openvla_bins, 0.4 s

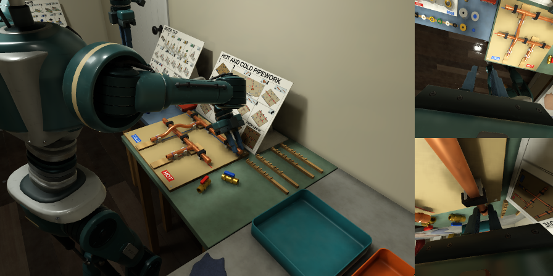R 115 39 1062, 37 93 -1, 82 -32 47, 19. L -298 -351 1049, 0 82 58, 57 48 -67, 30. Base. Camera 683, 1 -82 -58

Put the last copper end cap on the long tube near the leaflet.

126 128 130 128 128 128 0 128 128 128 128 128 128 70 128 128 128
